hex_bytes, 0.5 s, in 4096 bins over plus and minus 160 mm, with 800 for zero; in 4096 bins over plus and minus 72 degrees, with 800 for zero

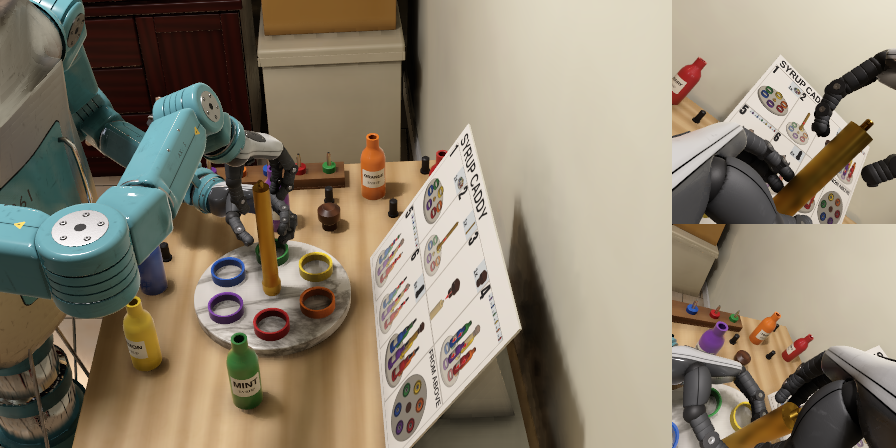R -140 817 1049, 0 100 -1, 74 0 67, 44, tips 16 18 124, 21 76 125, 4 76 126. L -140 892 1052, 27 5 -96, -96 0 -27, 36, tips 15 -21 124, 21 -72 125, 4 -72 125. Base. Camera 1026, -2 64 77, 100 4 0

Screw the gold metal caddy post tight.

7F47F97F97FF7FA2B98BA8008008008008008008008008008008008008008008009FB800800800800800800800800800800800800
